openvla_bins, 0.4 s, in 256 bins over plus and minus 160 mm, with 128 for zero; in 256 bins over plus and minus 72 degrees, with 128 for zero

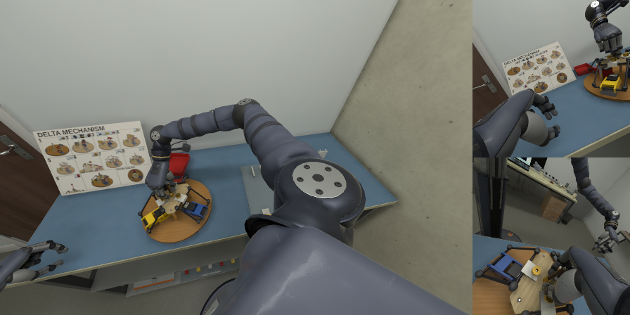R -257 136 614, 10 71 69, -27 69 -67, 8, tips 16 31 124, 15 63 125, 6 44 74, -10 41 66, -22 40 59. L -544 305 483, 27 34 90, 19 90 -40, 16, tips 15 -31 124, 24 -62 125, 6 -63 126, -10 -40 66, -21 -39 59. Base. Head -55 46. Camera 660, 0 -70 -72

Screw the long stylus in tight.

128 129 129 128 128 128 3 128 133 128 128 125 128 128 128 128 128 128 128 128 128 128 128 128 128 128 128 128 44 128 128 128 128 128 128 128 128 128 128 128 128 128 128 128 128 128 128 128 128
